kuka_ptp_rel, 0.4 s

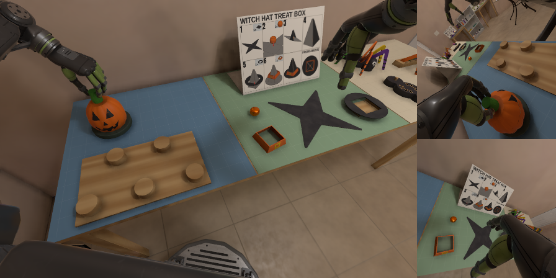R joints 87 43 -49 104 -116 106 -134, 512 -217 295, 0 0 -100, 100 0 0, 96, tips 15 -12 123, 21 106 124, 4 106 125, -13 107 122, -28 104 102. L joints 98 55 -96 42 130 -99 -96, 510 452 155, 0 -1 -100, -6 100 -1, 22, tips 14 -28 124, 21 -66 126, 4 -64 125, -13 -59 122, -28 -61 109. Torso joints 332. Base. Camera 98 12 514, 61 9 -79, 15 -99 0

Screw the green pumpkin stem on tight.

R: PTP_REL {A1 -0.03, A2 -0.03, A3 -0.03, A4 -0.13, A5 -0.04, A6 -0.07, A7 -0.09}
L: PTP_REL {A1 -0.19, A2 -0.36, A3 0.10, A4 -0.62, A5 0.12, A6 -0.14, A7 -0.36}
L: GRIP(7.3)
L: SET_thumb({thumb_x 0.0, thumb_y 0.9, thumb_z 0.2})
L: SET_middle({middle_x -0.4, middle_y -1.5, middle_z 0.5})
